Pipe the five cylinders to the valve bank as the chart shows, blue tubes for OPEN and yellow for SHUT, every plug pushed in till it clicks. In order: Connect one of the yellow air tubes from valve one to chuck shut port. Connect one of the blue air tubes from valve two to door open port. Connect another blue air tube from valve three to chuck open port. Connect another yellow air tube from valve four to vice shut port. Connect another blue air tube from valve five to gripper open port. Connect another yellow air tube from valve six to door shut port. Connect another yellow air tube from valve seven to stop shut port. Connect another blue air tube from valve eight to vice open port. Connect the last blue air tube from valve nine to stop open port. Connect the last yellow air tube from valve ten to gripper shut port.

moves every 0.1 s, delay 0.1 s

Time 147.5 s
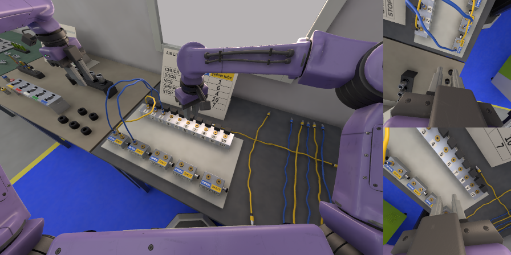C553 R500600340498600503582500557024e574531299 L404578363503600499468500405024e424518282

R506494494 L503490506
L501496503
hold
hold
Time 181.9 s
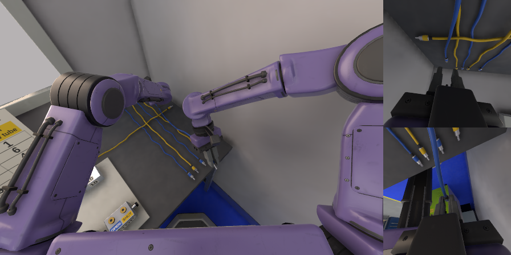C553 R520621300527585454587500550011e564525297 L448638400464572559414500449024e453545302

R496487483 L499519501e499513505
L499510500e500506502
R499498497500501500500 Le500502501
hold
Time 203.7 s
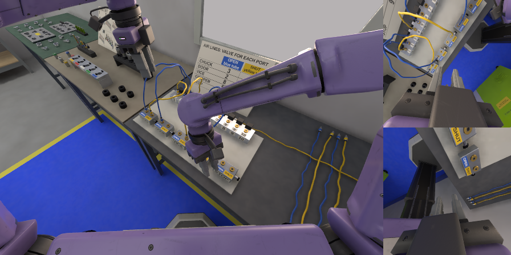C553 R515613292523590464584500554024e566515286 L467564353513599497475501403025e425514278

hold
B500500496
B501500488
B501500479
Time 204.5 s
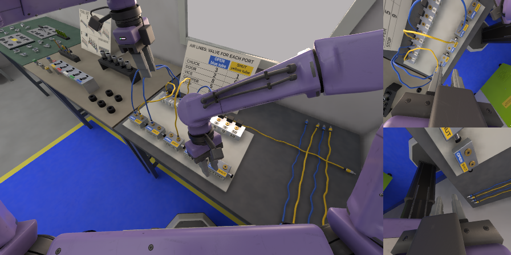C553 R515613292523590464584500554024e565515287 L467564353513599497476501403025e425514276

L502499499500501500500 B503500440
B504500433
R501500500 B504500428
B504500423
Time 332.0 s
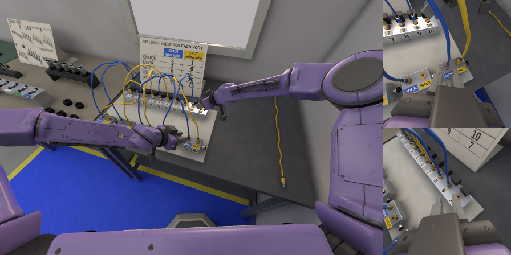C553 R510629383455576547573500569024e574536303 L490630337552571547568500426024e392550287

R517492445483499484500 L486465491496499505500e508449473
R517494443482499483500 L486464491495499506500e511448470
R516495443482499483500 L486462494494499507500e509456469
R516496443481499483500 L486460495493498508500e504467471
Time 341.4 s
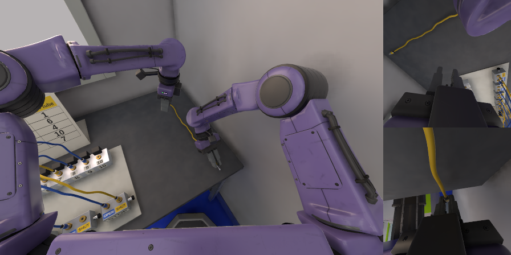C553 R528645309538570440585500553011e546543306 L473604356477597503486500401024e426533296

R512480481496495497500 L502524524504522512500
R513480480496494497500 L502524525505522512500
R514480479495494497500e506484492 L502523525506522512500
R513480478495494497500e506484492 L502523526506522512500
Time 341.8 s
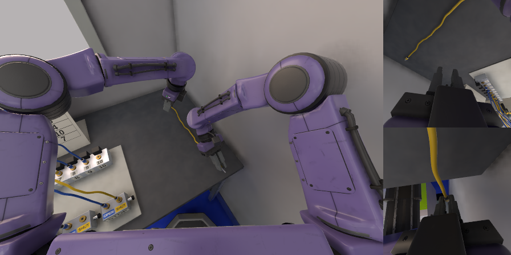C553 R531638303543567439581500558011e547537303 L474612364466593513463500407024e432539300

R513481478495494497500 L503523527507522511500
R514481479496494496500 L503523527508522511500
R514482479496494496500 L504523527509522510500e505519508
R513481479496494496500 L504523527509522510500
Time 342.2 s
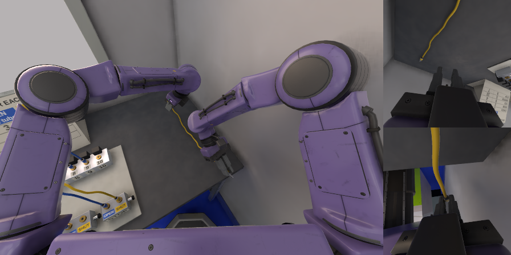C553 R536632297550562440577500564011e548532300 L474620372460587529442500419024e437545303

R512481478496494497500 L505523527510522509500
R512481478496494497500 L505523527510522508500
R513481479496494496500 L506523527511522507500
R513481479496494496500 L506524526511522507500
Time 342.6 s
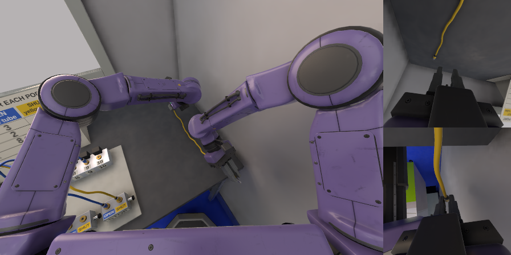C553 R540626290556558441573500569011e549527296 L476628381460579547424500435024e439551305

R511483480496495496500 L506531521509518505500
R510485482497496497500 L504537515507514504500e503523505
R508489486497497497500 L503538508e504525505
R507492490 L501534504
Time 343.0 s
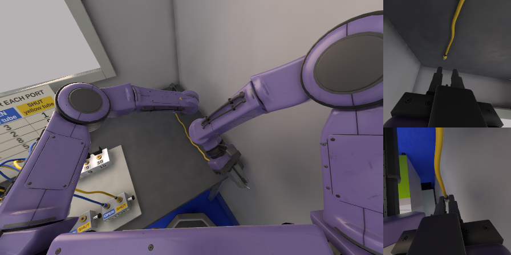C553 R544621284562553442569500573011e549522292 L478638388465572561413500451024e440557307

R504495495499498499500 L500522501
L500512500
hold
R500500500500500500500
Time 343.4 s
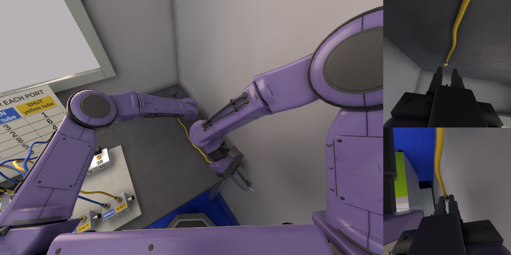C553 R545619282563552443567500574011e550520290 L478645388466571562412500453024e441562308

R500500500
hold
L499501502
L498502505
L495506510
L492510516
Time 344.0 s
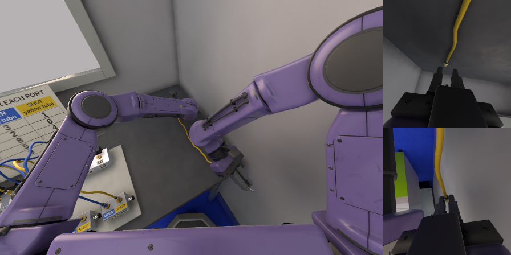C553 R545619282563552443567500574011e550520290 L477645389467571562412500452024e441563308

L490513520
L489514521
L490513518
L492513515
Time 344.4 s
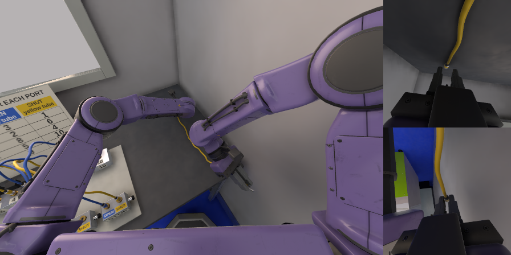C553 R545619282563552443567500574011e550520290 L474649395466571562412500452024e443567308

L494511511
L496509509
L497506506
L499504503
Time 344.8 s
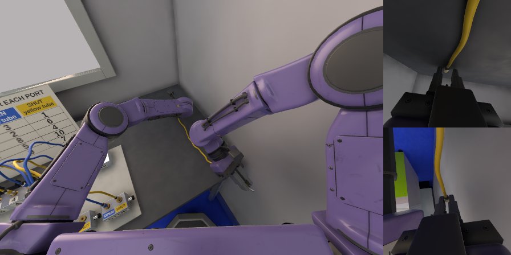C553 R545619282563552443567500574011e550520290 L472653399466571562412500452024e444572309

L499503501
hold
hold
hold
L500501500500500500475
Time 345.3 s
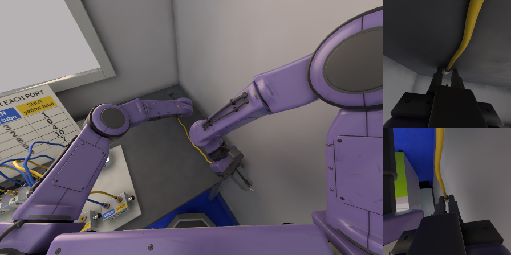C553 R545619282563552443567500574011e550520290 L472654400467571562412500453024e444573309

hold
hold
hold
R499500501 L500497500
R498501503 L500490499e493494500
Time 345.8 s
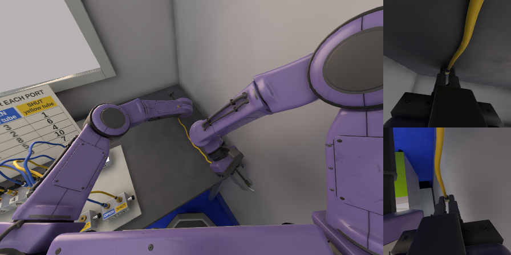C553 R545619282563552443567500574011e550520290 L472654400467571562412500453011e445573309

R495501506500501501500 L499479496499499499500
R491501511502503502500 L497466492498497499500
R485499517504506504500e506501503 L494457485495494497500
R479497524508510507500 L489450477491489495500
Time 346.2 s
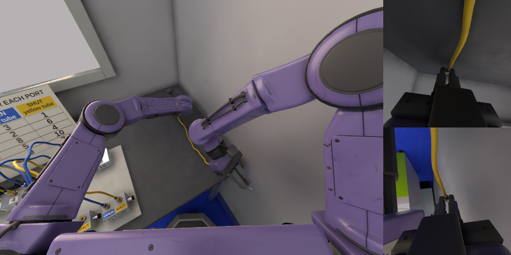C553 R544619283562553442568500573011e549521291 L472649399467571562412501452011e442569308

R473495530511514510500 L485447470488485492500e473461494
R468494534513516511500 L483445466486483491500e472461491
R466494535514517511500 L482444464485482490500e472464489
R465494536514517510500 L482444463485481489500e473466487
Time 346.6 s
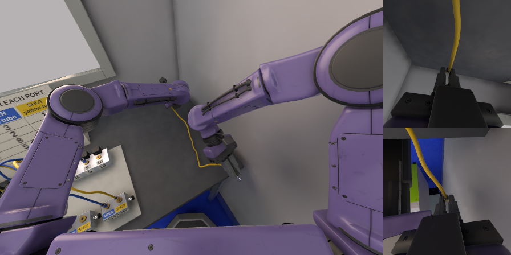C553 R536618292549564441577500564011e552520291 L468632391465579549420501440011e434557307

R465494537515517510500 L483444463486481488500
R465494538515517509500 L485445462487481487500
R468494539516516509500 L487446463488481487500
R472495539517514508500 L488448465488481486500
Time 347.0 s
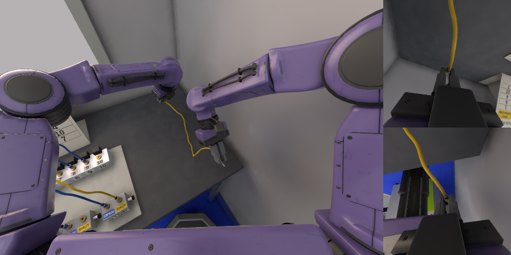C553 R524616304530577444588500548011e554520291 L462614379468590530434501425011e425545302

R478496540519512508500 L490451470489482486500
R483497542520509508500 L492455474489482485500e483483485
R489499544521507508500 L495459479490482484500e486488488
R494501545522504508500 L496463484491481484500
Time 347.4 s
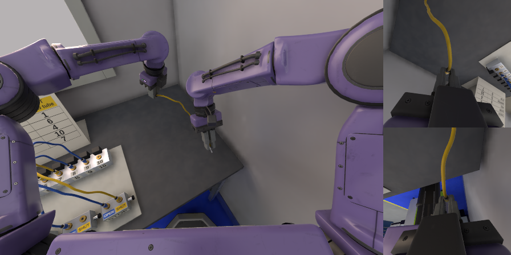C553 R516615317516589457594500535011e554519290 L459598369478597514450501413011e418537296

R497502545523503507500 L498466487492481483500
R500502545524501507500 L498469490493482483500
R501501545524501507500 L499470491494482483500
R500501545524501507500 L499470492495482483500
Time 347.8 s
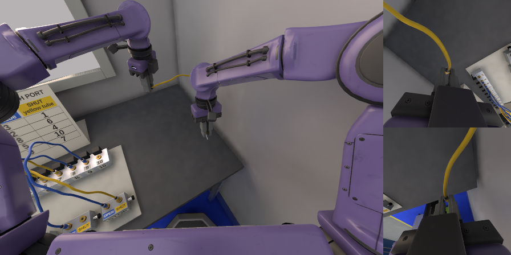C553 R514615331506598479595500530011e555517288 L458587364495600503470501405011e414534292

R500500545524501507500 L499470492497482482500
R500501545524500507500e503497497 L500470492498482482500
R500500541522500506500 L500472492498484484500
R499500534519500505500 L500476494498487486500
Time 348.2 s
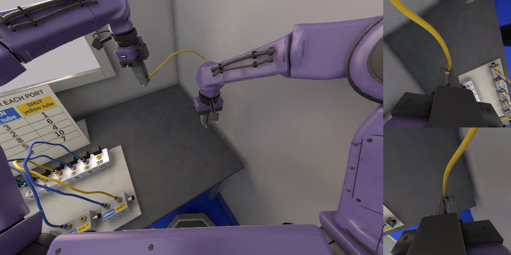C553 R514616346498600505596500529011e556516286 L458577361514599500490501401011e409532288

R500499524513500504500 L500482496499491491500
R501500513508500502500
L500496499500498498500
hold
